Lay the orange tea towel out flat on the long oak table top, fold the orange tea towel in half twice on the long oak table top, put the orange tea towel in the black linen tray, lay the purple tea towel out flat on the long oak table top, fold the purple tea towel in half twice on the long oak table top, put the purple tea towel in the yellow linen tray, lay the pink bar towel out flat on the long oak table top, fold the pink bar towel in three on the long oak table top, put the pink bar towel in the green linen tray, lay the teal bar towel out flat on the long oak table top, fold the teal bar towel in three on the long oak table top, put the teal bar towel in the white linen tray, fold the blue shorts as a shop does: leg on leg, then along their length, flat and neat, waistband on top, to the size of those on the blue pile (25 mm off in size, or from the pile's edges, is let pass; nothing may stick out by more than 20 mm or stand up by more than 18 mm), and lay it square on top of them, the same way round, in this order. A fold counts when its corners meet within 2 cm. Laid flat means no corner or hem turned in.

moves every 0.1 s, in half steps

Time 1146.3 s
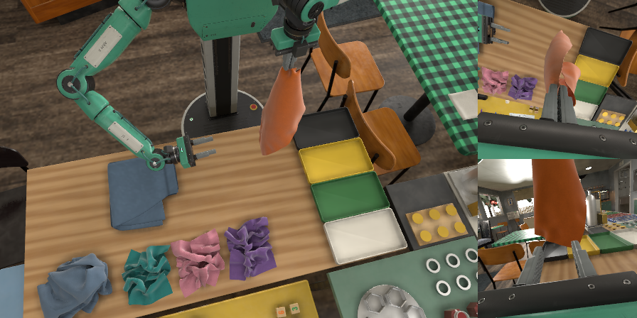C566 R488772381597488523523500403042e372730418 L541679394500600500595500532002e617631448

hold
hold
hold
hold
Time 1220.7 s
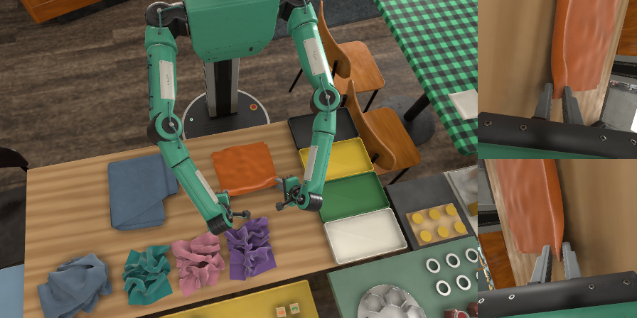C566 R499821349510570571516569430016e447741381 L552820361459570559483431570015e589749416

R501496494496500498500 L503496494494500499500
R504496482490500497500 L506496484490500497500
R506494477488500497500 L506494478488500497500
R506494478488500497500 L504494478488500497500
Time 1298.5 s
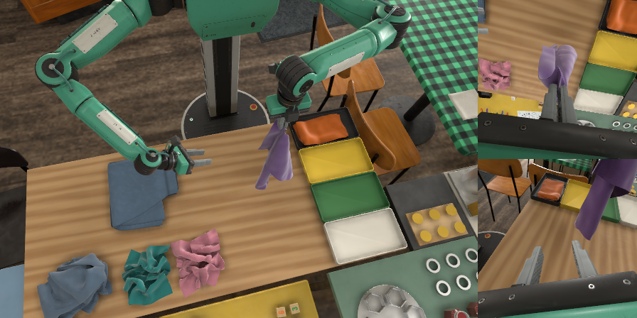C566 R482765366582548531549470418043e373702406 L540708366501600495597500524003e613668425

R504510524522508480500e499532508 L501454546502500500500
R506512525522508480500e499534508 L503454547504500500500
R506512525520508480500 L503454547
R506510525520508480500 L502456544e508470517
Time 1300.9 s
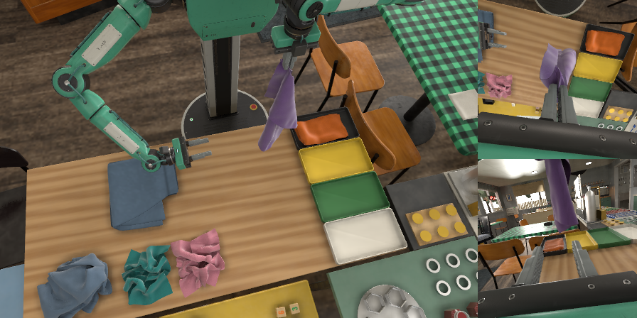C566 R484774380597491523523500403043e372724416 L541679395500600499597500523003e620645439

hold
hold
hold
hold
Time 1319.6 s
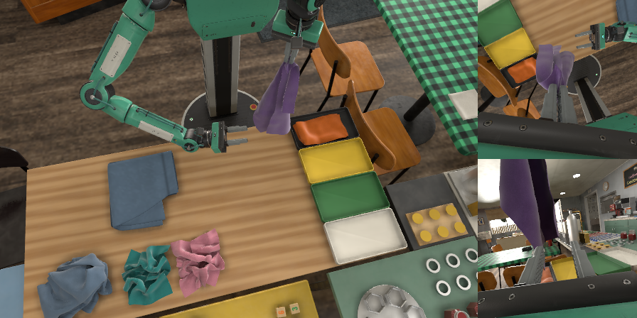C566 R520767390597474499499500400039e384746419 L541673394500600500407500537003e609615459

R546486503
R546484503
R544486502
R528490503
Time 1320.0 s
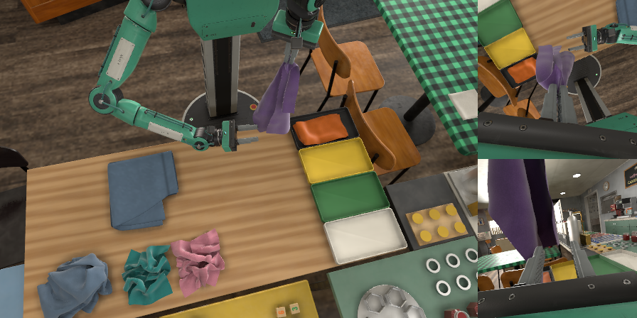C566 R529764390597474499499500400039e391750417 L541673394500600500407500537003e609615459

hold
hold
hold
hold
hold
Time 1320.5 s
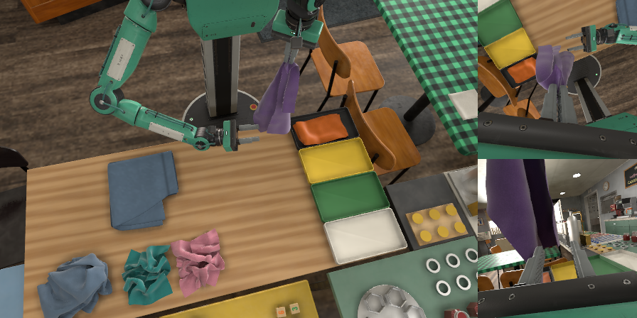C566 R529764390597474499499500400039e391751417 L541673394500600500407500537003e609615459

R500502500
hold
hold
hold
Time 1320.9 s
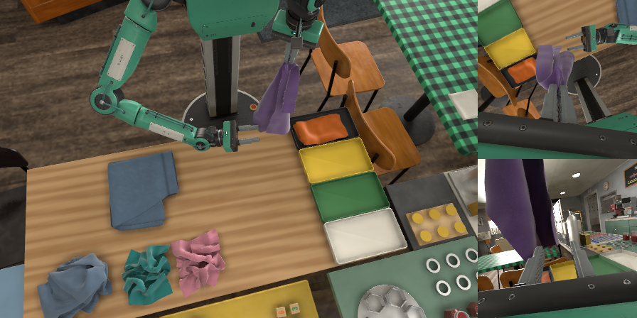C566 R529765389597474499499500400039e392751417 L541673394500600500407500537003e609615459

hold
hold
R514494503
R524490502
R530490503
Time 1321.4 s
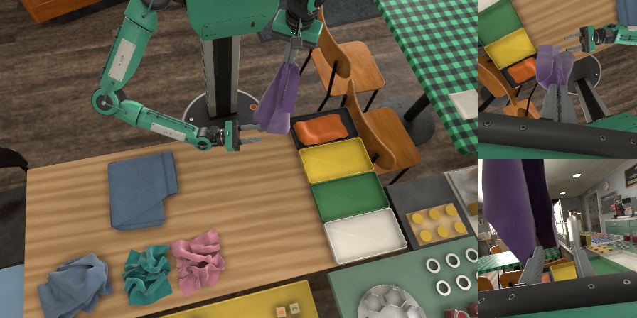C566 R532764389597474499499500400039e393752416 L541673394500600500407500537003e609615459

R528490503
R526490505
R526492503
R528492503
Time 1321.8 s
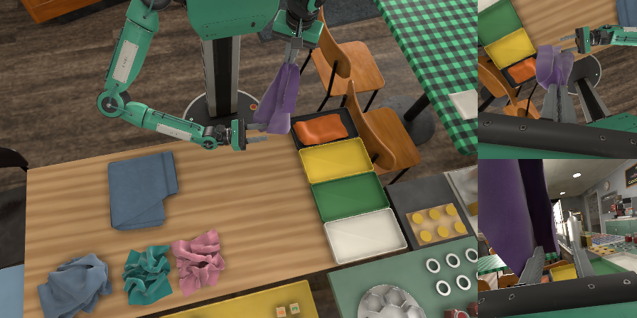C566 R537762390597474499499500400039e398754415 L541673394500600500407500537003e609615459

R526492503e524516500
R516494502e514512503
Re506504501
hold
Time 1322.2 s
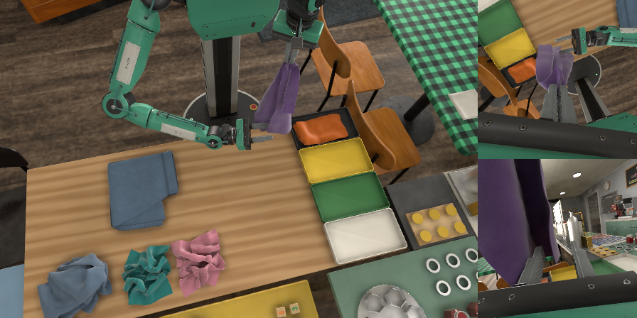C566 R541761390597474499499500400039e401756416 L541673394500600500407500537003e609615459

hold
hold
hold
hold
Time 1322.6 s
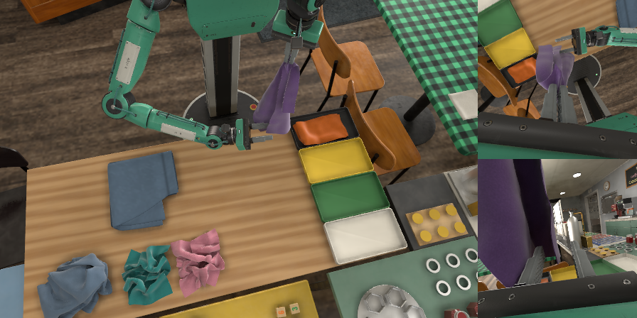C566 R541761390597474499499500400039e401756416 L541673394500600500407500537003e609615459

hold
R500498502500500500497
hold
R500498502500500500497
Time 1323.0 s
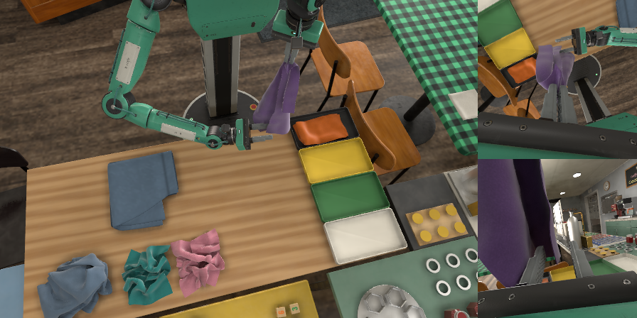C566 R541761390597474499499500400033e401756416 L541673394500600500407500537003e609615459

hold
R502498504500500500497
hold
R500500502500500500497
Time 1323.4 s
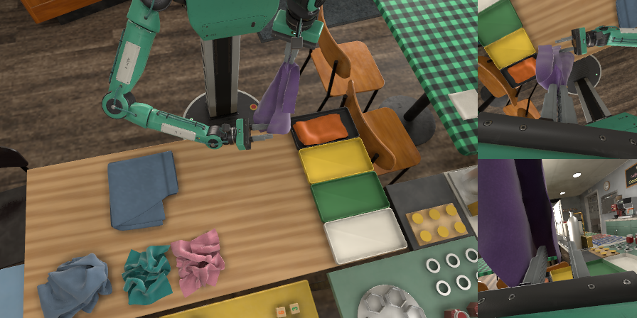C566 R541761390597474499499500400027e401756416 L541673394500600500407500537003e609615459

hold
R500498502500500500497
hold
R500498502500500500497
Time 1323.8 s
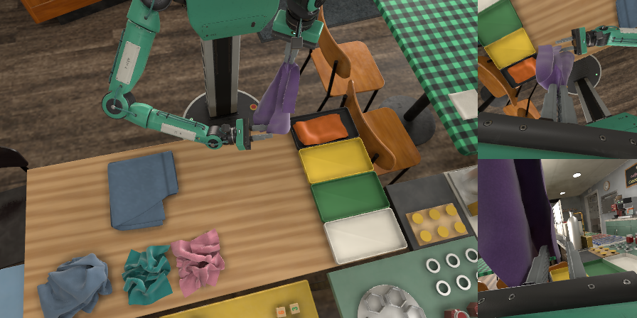C566 R541761390597474499499500400021e401756416 L541673394500600500407500537003e609615459

hold
R500498502498500500497
hold
R500498502500500500497
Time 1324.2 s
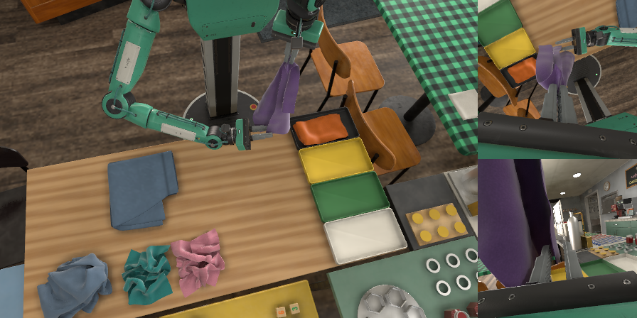C566 R541761390597474499499499400015e401756416 L541673394500600500407500537003e609615459

hold
R500498504500500500497
hold
R500498502500500500497
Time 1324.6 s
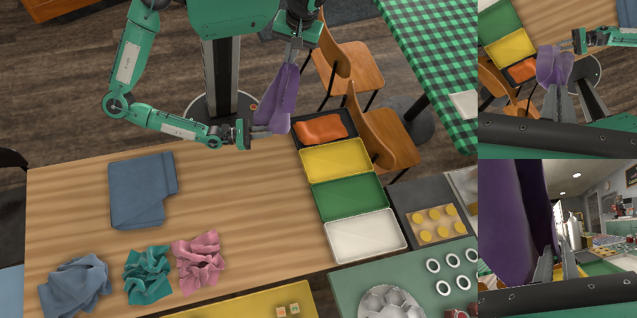C566 R541761390597474499499500400009e401756416 L541673394500600500407500537003e609615459

hold
R502500502500500500497
hold
R500498502500500500497
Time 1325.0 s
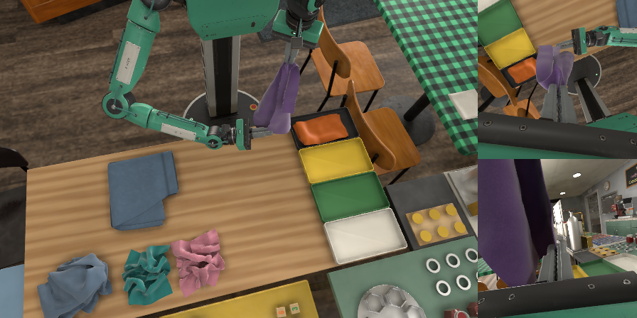C566 R541762390597474499499500400002e401756416 L541673394500600500407500537003e609615459

hold
hold
R500498504500500500508
hold
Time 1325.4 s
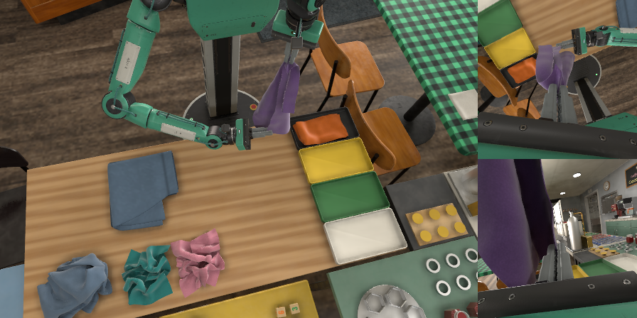C566 R541761390597474499499500400002e401756416 L541673394500600500407500537003e609615459

hold
hold
hold
hold
hold
R502498502498500500504
hold
R500498502500500500500
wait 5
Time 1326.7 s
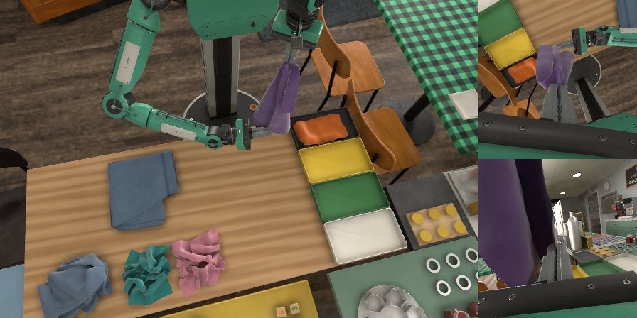C566 R541761390597474499499500400002e401756416 L541673394500600500407500537003e609615459

R488490501499496512500 L514508505498510504500
R474480497498492522500 L525518509497522506500
R468476497495492526500 L531522511497526506500
R468476497495490528500 L531522509495526506500
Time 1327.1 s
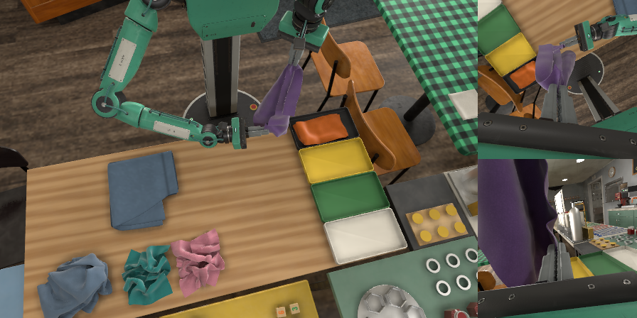C566 R537758389599486503503498400002e394745410 L546676395497600498413498549003e615619460

R468476497497490528500 L529520511495526506500
R466476497497490528500 L529520511495526506500e539526510
R466478499497490526500 L531520511495526506500e537528512
R466476499495490526500 L533522511495528506500e539532510
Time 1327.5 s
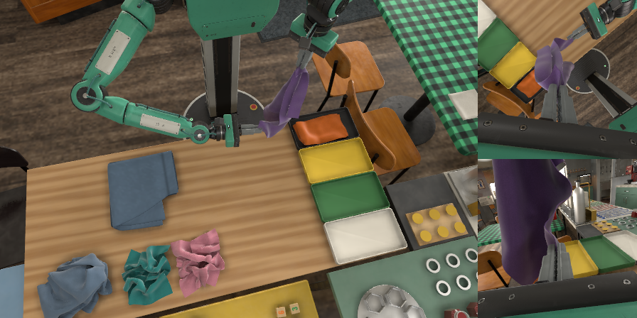C566 R529754388599506510510498401002e388723401 L552681397492600496424497565003e624625463

R468476499495490528500 L533522511497528506500
R468476497497490528500 L531522511497526506500
R468478499497490528500 L531522511495526506500
R466476499495490528500e512372481 L531522511495526506500e522522506
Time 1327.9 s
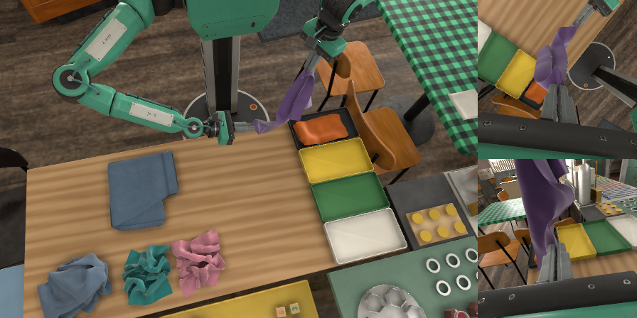C566 R522749387595526516517498402002e386698396 L559686398487599495439496579003e633632466

R466476501495490528500e517372488 L531522513497526506500e533536513
R466474501497492528500e525376494 L529522513495526506500
R468464501495494530500 L525530509493520509500
R470448497493496529500 L516536506492514515500
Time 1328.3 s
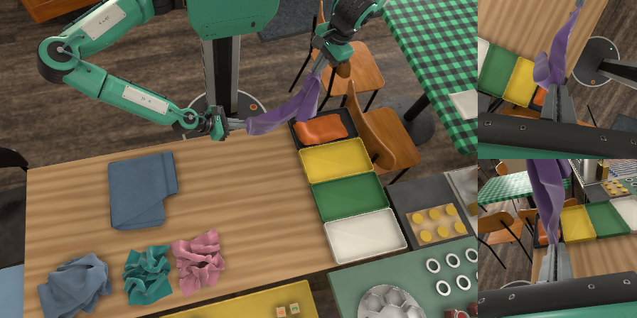C566 R515743386587545520522500403002e389671395 L565691400481598495454496589003e640639470

R470442497493498531500 L511542507492510519500
R468442497493500531500e534370538 L509542507490510519500
R468440497493500531500e530386543 L511542507490510517500
R466442497493498531500e526402545 L509542507490510517500
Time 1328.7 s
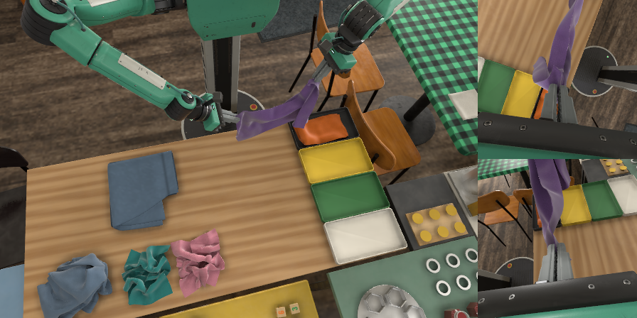C566 R508731385575564517522500403002e394643404 L567701401467594491462496592003e648651475

R464442496493498531500e520418544 L510540505490512517500
R464442496493500531500e512436543 L510540503490512517500
R466440497493500531500e510444543 L510540505490510517500
R466438497493498531500e514446544 L509542507490510517500
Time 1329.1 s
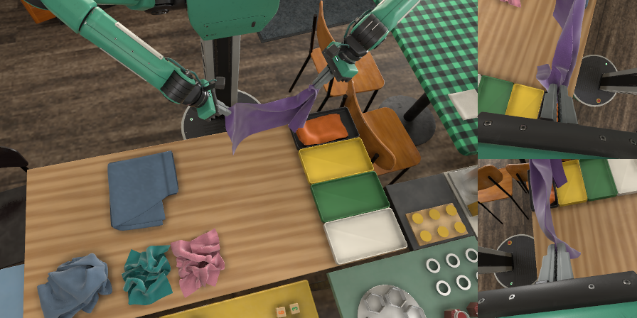C566 R500719383558580513522500402002e396628414 L570710401455588488470498595003e654661480

R466438499493498531500e516452540 L511542507492510519500
R472440499493498529500e511466529 L508540503492510519500
R496444504493498525500e517480510 L490544499492506521500
R521452508496498520500e527490493 L470546495491502525500
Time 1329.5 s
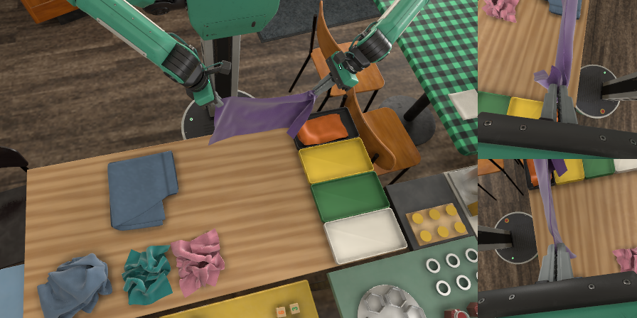C566 R495706383540591509523500403002e398619421 L570720402441580486476500597003e658671485

R531456507496500518500e532496483 L465548492491500529500
R533456507496500516500e532500481 L465548490493500529500
R533452509496500516500e532500479 L466548495493500529500
R533452513496498516500e534502477 L466548497491500529500
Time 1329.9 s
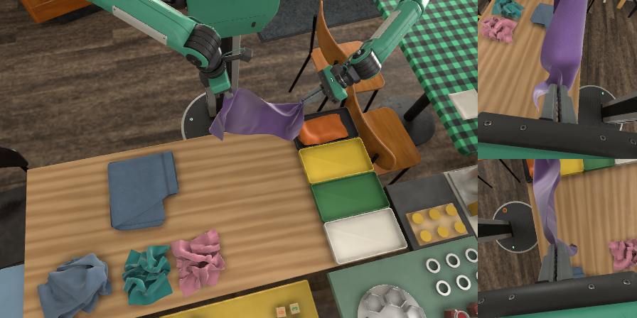C566 R502696384528596506523500403002e405618419 L563731400426565482477500597003e659680483

R533454513496500516500e540498480 L466546497491500529500
R533456511496500516500 L466546495493500529500
R533456509496500516500 L467548493493500529500
R533456511494500516500 L467550491493500529500
